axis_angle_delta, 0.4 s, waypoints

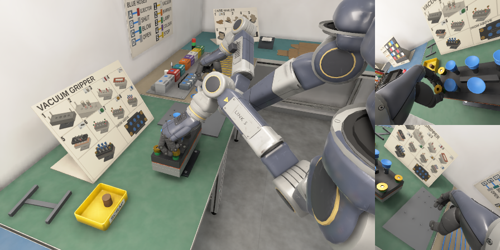R 467 -454 1003, 0 0 -100, 98 18 0, 37, tips 15 21 124, 24 73 125, 6 73 126, -10 41 66, -22 39 60. L 439 -82 940, 0 1 -100, -83 -56 0, 17, tips 15 -30 124, 23 -61 125, 6 -64 125, -10 -43 56, -22 -42 51. Base. Camera 194 401 1411, 32 -75 -57, -92 -40 0

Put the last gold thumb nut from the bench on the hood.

right gripper: 3.7; thumb: 0.0 -0.1 0.0; index: 0.0 0.0 -0.1; middle: 0.0 0.0 0.0; ring: 0.0 0.0 0.0; little: 0.1 0.0 0.0
left position: -0.1 0.0 -0.1; rotation: -0.02 0.00 -1.00 15.6; gripper: 0.3; thumb: 0.2 -1.9 -0.6; index: -0.2 0.9 -0.3; middle: 0.0 1.0 -0.4; ring: 0.0 0.0 0.0; little: 0.0 0.0 0.0
base: 0.0 0.0 0.0
